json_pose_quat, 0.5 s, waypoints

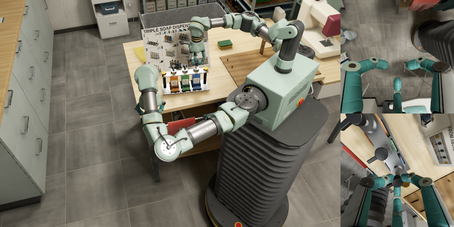R 561 -73 186, -1 0 -100, -12 -99 0, 19, tips 0 -17 145, 15 9 146, -16 9 146. L 321 460 314, 0 0 -100, 0 -100 0, 44, tips 0 30 132, 26 -15 133, -26 -15 133. Base. Camera -349 936 1231, 51 -44 -74, -69 -73 -4
{"right": {"position": [0.561, -0.073, 0.186], "rotation": [0.002, 0.998, -0.059, -0.003], "gripper": 0.019, "thumb": [0.000, -0.017, 0.145], "index": [0.015, 0.009, 0.146], "middle": [-0.016, 0.009, 0.146]}, "left": {"position": [0.321, 0.460, 0.314], "rotation": [0.001, 1.000, -0.002, 0.000], "gripper": 0.044, "thumb": [0.000, 0.030, 0.132], "index": [0.026, -0.015, 0.133], "middle": [-0.026, -0.015, 0.133]}, "base": [0.000, 0.000, 0.000]}

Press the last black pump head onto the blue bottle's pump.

{"right": {"position": [0.563, -0.075, 0.179], "rotation": [0.003, 0.998, -0.056, -0.009], "gripper": 0.004, "thumb": [0.000, 0.000, 0.136], "index": [-0.009, -0.005, 0.130], "middle": [0.009, -0.006, 0.129]}}
